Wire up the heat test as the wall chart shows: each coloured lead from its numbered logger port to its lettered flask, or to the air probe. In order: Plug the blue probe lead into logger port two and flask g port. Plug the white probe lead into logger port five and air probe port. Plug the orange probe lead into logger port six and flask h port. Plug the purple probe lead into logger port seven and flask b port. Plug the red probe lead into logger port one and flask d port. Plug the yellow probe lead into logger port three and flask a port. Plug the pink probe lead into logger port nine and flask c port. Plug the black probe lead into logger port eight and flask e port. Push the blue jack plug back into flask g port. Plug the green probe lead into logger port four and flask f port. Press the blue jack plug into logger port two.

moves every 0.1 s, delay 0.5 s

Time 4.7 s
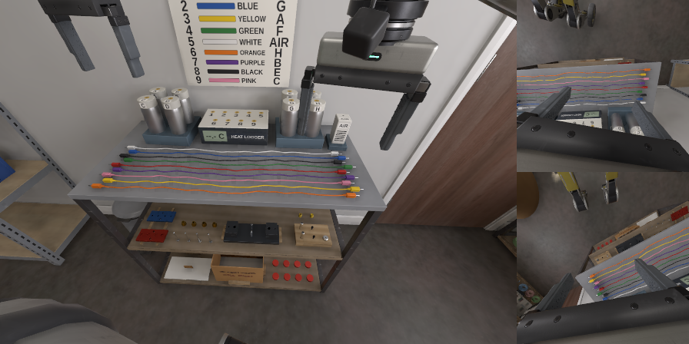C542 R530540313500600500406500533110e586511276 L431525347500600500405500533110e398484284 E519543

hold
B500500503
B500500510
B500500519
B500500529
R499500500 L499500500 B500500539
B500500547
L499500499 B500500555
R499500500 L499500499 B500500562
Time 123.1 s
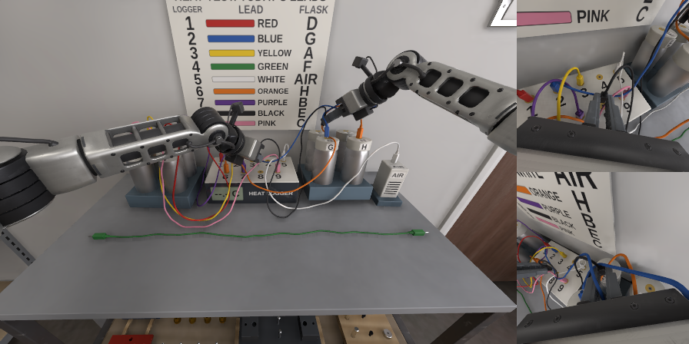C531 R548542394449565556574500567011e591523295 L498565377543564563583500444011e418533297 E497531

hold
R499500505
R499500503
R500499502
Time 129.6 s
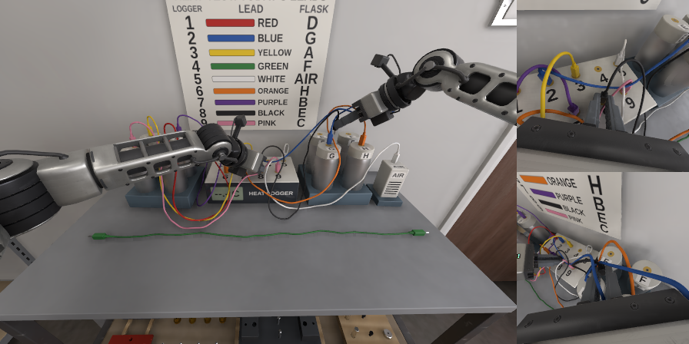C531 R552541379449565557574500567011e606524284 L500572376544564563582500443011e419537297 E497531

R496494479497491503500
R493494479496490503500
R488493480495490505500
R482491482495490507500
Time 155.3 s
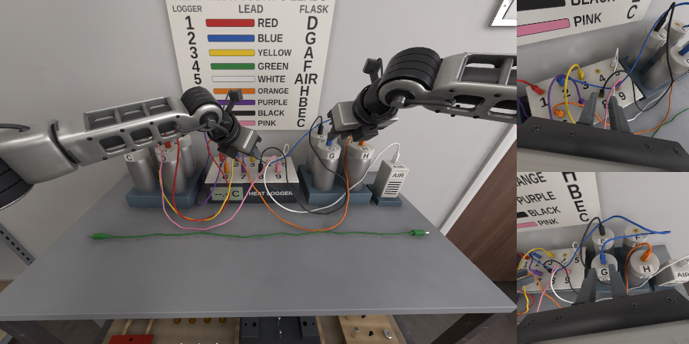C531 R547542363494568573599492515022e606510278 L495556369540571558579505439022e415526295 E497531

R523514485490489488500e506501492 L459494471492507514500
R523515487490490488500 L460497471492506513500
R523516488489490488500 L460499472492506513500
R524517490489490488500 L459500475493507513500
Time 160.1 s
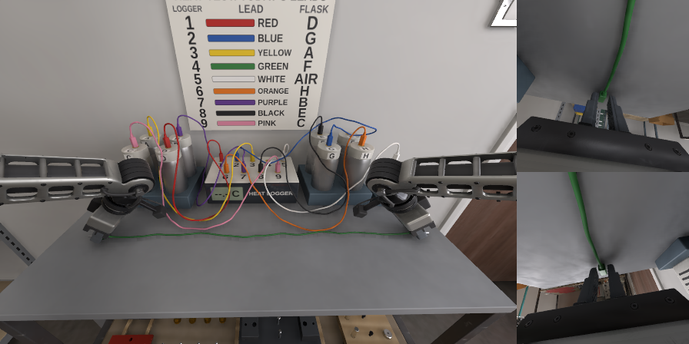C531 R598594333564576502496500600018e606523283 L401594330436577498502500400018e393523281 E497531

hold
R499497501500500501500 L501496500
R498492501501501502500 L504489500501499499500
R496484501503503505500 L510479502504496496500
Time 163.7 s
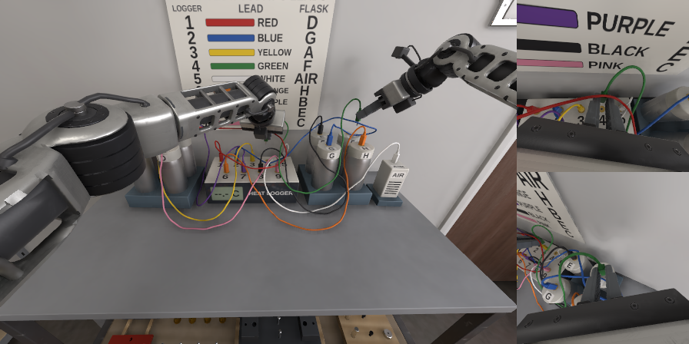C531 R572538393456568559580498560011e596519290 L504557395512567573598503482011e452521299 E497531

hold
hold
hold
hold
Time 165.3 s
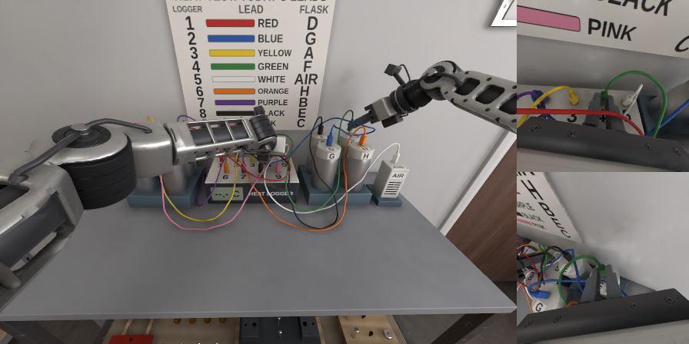C531 R569546394455564563581500558011e600523289 L506570393513562578599500484011e448527300 E497531

R500508499 L500509499
R501502499 L500503499
R501501499 L500502499
R501500499
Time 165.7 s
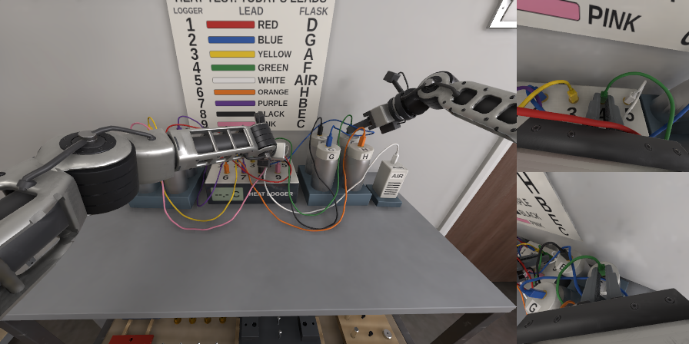C531 R569549395455562565582499558011e601526289 L506572394513560579599500484011e448529301 E497531

hold
hold
R500500500500500500500 L500500500500500500500
hold
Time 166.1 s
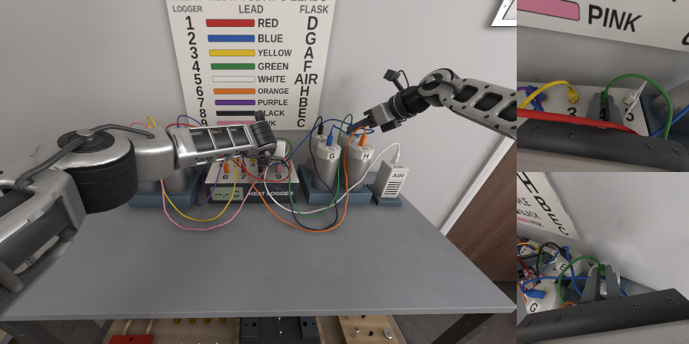C531 R569549394455563563581500558011e601525288 L506572393513561578599500484011e448529300 E497531

hold
hold
R500500500500500500514 L500500500500500500514
R500500500500500500511 L500500500500500500511
hold
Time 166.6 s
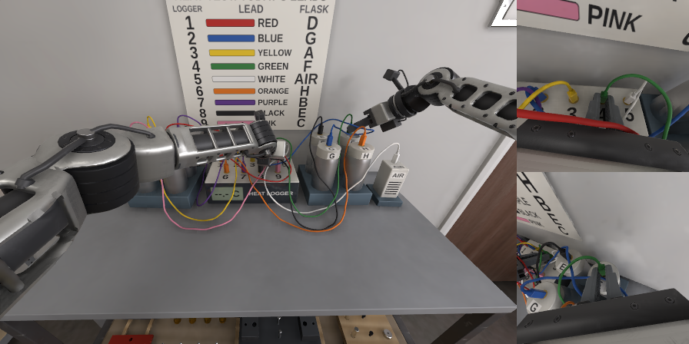C531 R569549394455564563581500558011e600525289 L506572393512562578599500484011e448529300 E497531

hold
R501499499 L500499498
R503496496 L498495492
R506491493499500499500 L497490486
R508485490498500498500 L496483480
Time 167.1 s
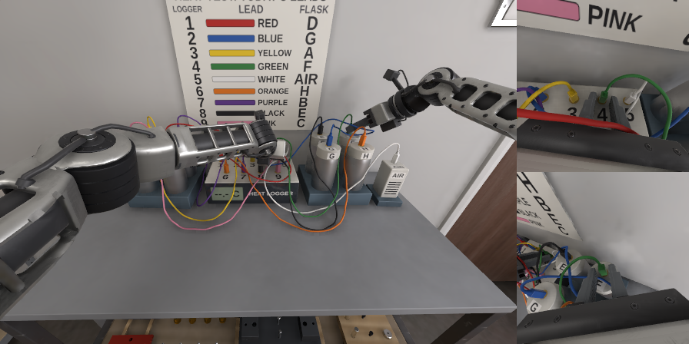C531 R569549394455564563581500558022e600525289 L506572393512562577599500484025e448529300 E497531

R509478488498500498500 L496478473
R508473487498500498500 L495473466
R507469488497500498500 L493470462499501500500
R507466490497500498500 L488470461498503500500
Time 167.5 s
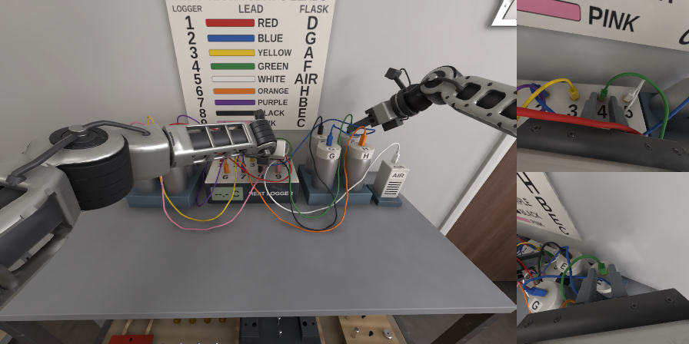C531 R570548393455564562581500558022e601524288 L505571391512562578599500484022e447528300 E497531

R508467488497500498500 L482472462496504501500
R508473481496500498500 L473476463495506502500e460479483
R509480473496500498500 L466479465495508502500e455483479
R509487468497500498500 L461481468494508502500
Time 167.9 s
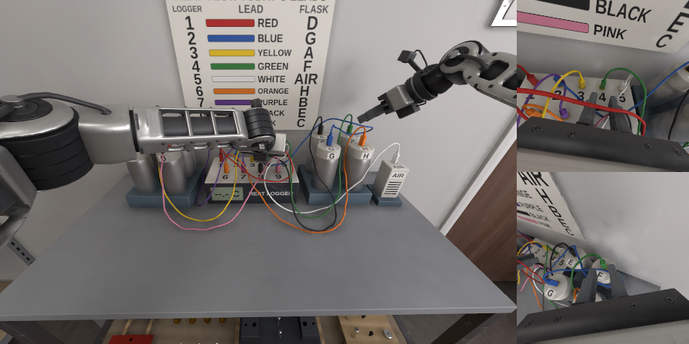C531 R573538388457567560581499558022e603520286 L503561379512562578599500484022e437520299 E497531

R509493466497500498500 L460483470494508502500
R509498465497500498500 L459485471494509502500
R509501463497499497538 L458486472494509502538
R509503463496499497500 L456486473494508502500
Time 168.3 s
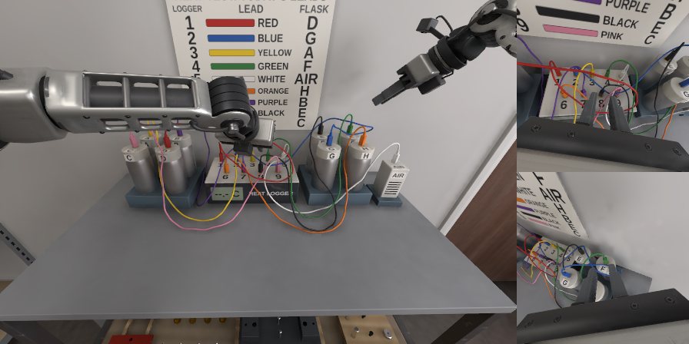C531 R576526383459571557581500558022e602513284 L496550364516565574598501478022e422510294 E497531

R509503464496500498500 L455487473494508503500
R509503465497500498500 L453487474494509503500e467506464
R508503465497500498500 L455487476494509502500e472506465
R507504468496500498500 L459487478495508502500
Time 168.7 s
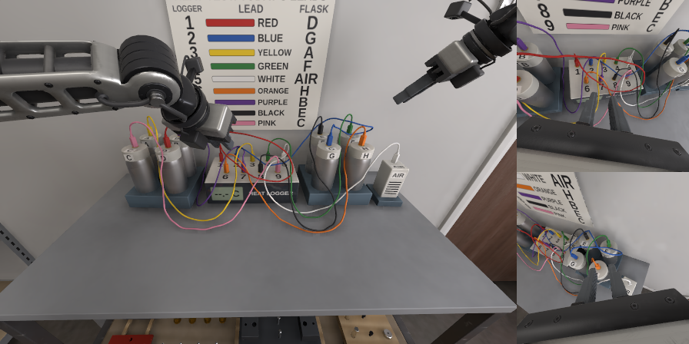C531 R581522366462575554581500558027e611513274 L477542349524572566594501465022e401507282 E497531

R506503473496500498500 L465490482495508502500
R504502480 L474492487496506501500
R502501487498499499500 L483495492497504501500
L492497497
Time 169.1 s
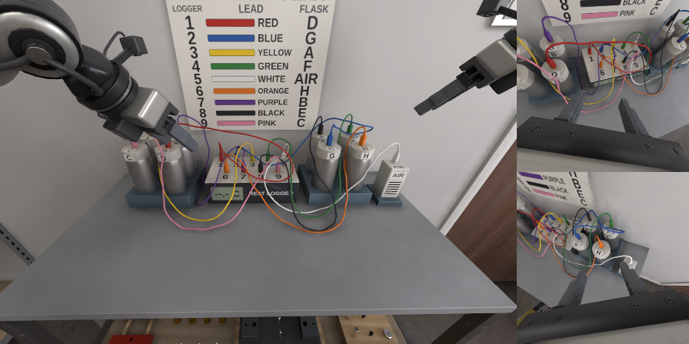C531 R584523353464578551581499558060e618516264 L460537338528577558589502455060e386510268 E497531

hold
hold
hold
L504499507500500500461
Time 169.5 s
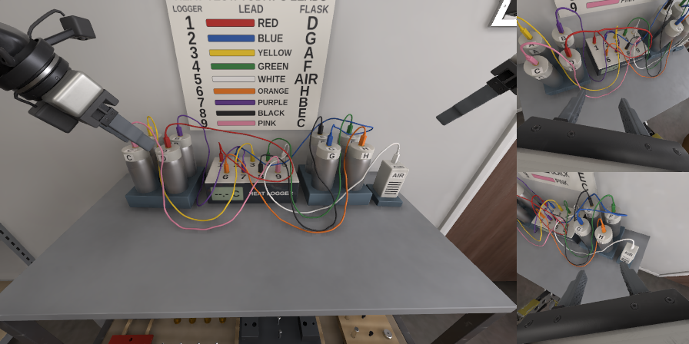C531 R587524340467581547581499558060e622519257 L444532330532581549583500445060e378513257 E497531

L509498516501499499500
L515497527
L519495535502498499500
L524494541503498499500
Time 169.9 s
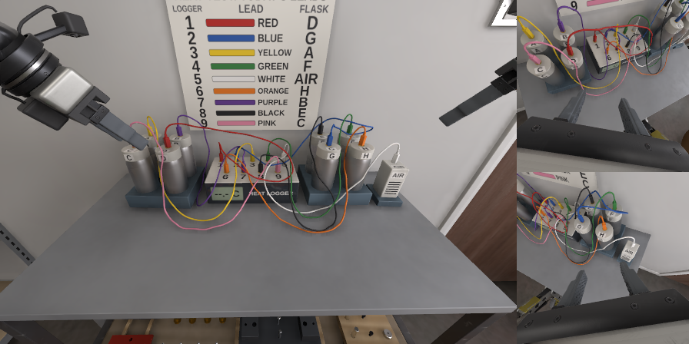C531 R587524339467582546581500559060e622519256 L443531329532582548583500444060e377513256 E497531

L526495543503498498500
L526495543503498498500e530490529
L525494543503497499500
L525493543503497499500
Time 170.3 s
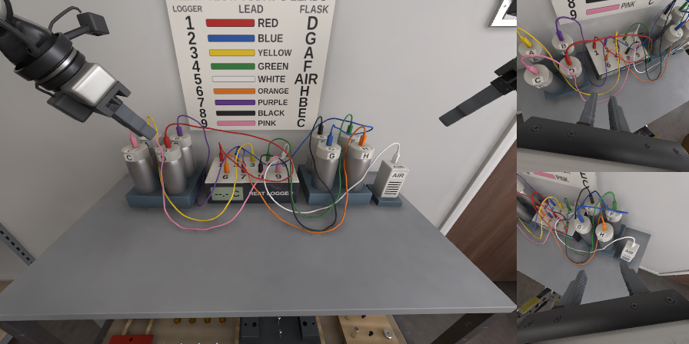C531 R587524339467582546581500559060e622519256 L448530338533581549583500445021e381512262 E497531

L525496544503498498500
L524500546503498498500
L524507545503498499500
L523516542503498499500
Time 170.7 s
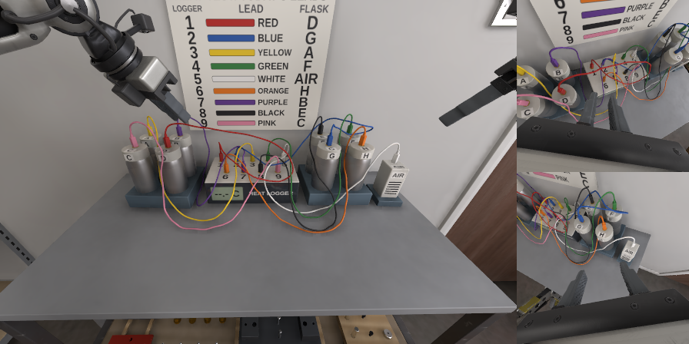C531 R587524339467582546581500559060e622519256 L458528356533578553585500447021e393508275 E497531

L520526536503498498500
L513536523503497498500
L506543511503497499500
L501544503503498499500
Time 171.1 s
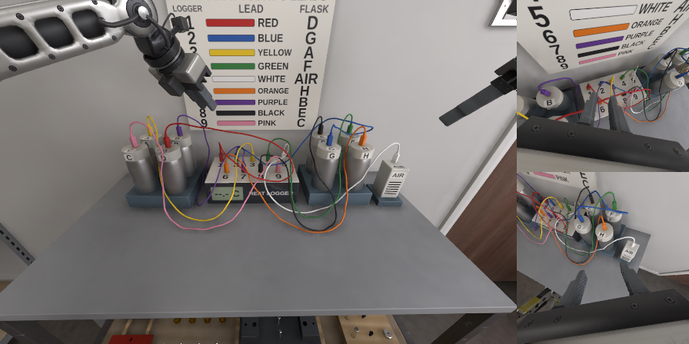C531 R587524339467582546581500559060e622519256 L469527375533576556587500450021e409506287 E497531

L499542500
L499537500
L500531500
L501526500
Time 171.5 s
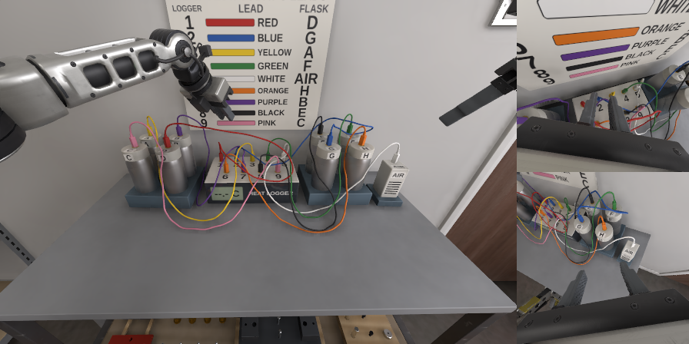C531 R587524339467582546581500559060e622519256 L477540388532574560588500453021e422512294 E497531

L500521501e499506500
L500517500
L501511499
L500506499
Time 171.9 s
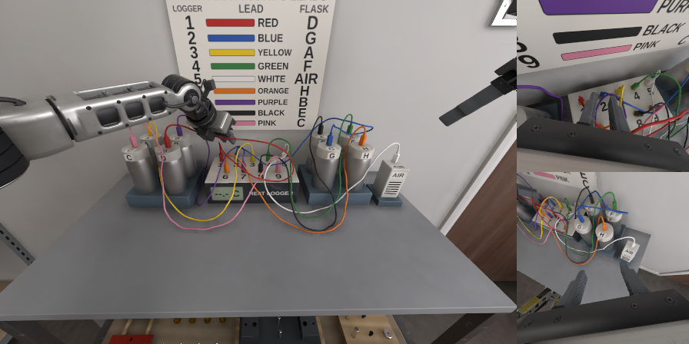C531 R587524339467582546581500559060e622519256 L477557388532572562589500454021e418520295 E497531

hold
hold
hold
hold
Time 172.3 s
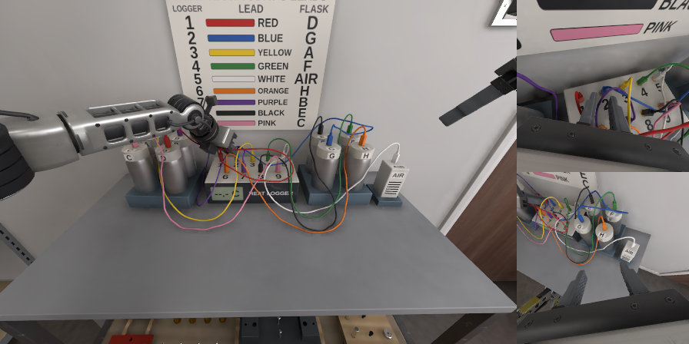C531 R587524339467582546581500559060e622519256 L477566388532572562589500454021e418524296 E497531

L504504505
L507509509
L508510510
L506506509
L504502507
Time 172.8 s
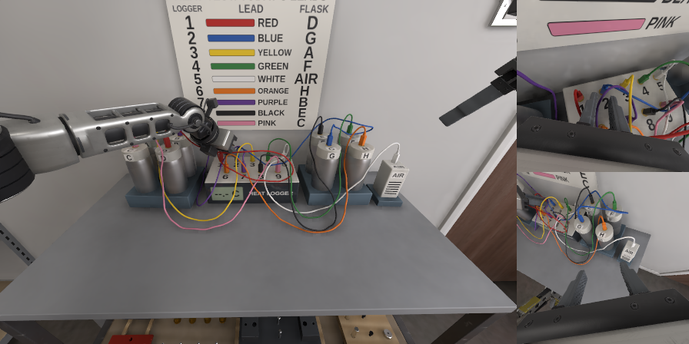C531 R587524339467582546581500559060e622519256 L477566388532572562589500454021e417524296 E497531

L502502505
hold
hold
L500499500500499500479
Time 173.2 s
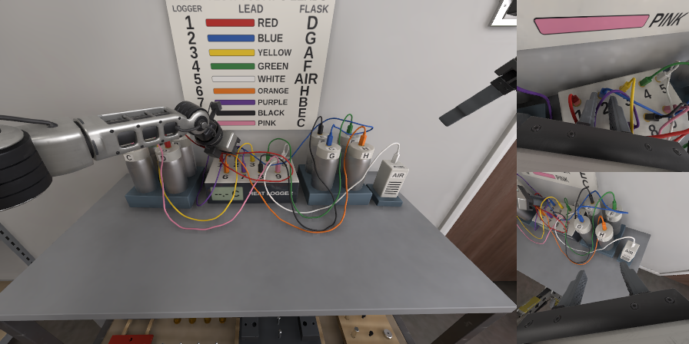C531 R587524339467582546581500559060e622519256 L479569391532572561589500454021e422526297 E497531

hold
hold
hold
L501500500
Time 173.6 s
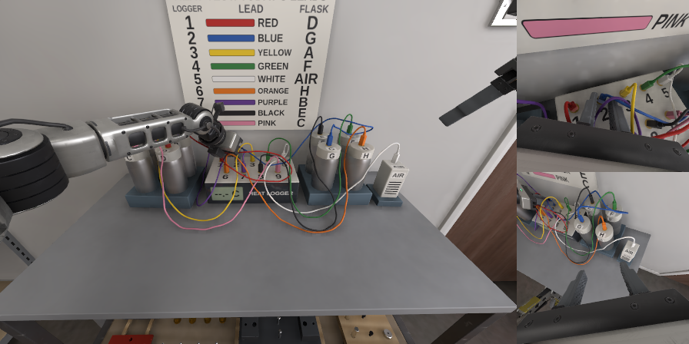C531 R587524339467582546581500559060e622519256 L480570393532572561589500454021e425528298 E497531

L501503500
L501506500
L500511500
L500515500
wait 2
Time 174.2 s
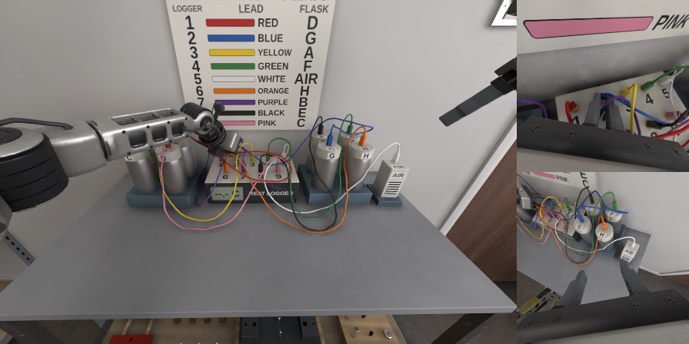C531 R587524339467582546581500559060e622519256 L480570393531572562589500455011e425527298 E497531

L501508500
L501503500
L501502500
R500500500 L501502500499500500500
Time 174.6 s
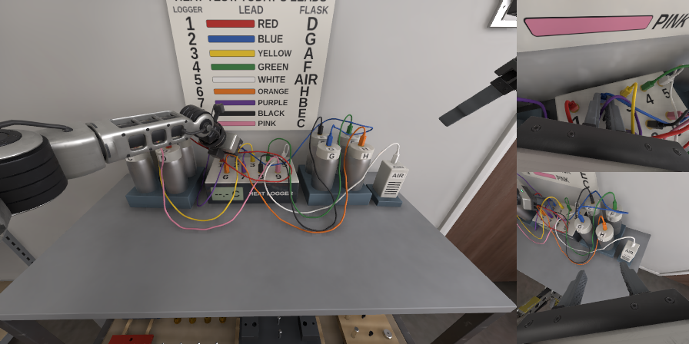C531 R587524339467582546581500559060e622519257 L480571394532571563589500455011e424528299 E497531

hold
hold
L500502500500501500514
L500502500500501500510
